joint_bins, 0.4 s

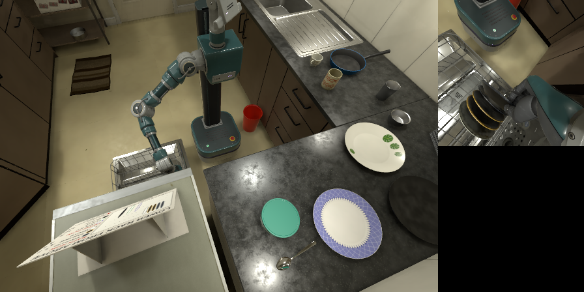R joints 18 60 -36 81 74 -72 -93, 416 -418 529, 7 -44 -90, -14 89 -44, 0, tips 16 37 123, 21 49 125, 3 47 123, -12 47 122, -28 49 110. Torso joints 528. Base. Camera 926 -296 1729, -45 16 -88, 32 95 1

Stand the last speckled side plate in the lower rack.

128 112 123 103 121 140 115 0 128 128 128 128 128 128 128 128 128 128 128 128 128 128 128 128 128 128 128
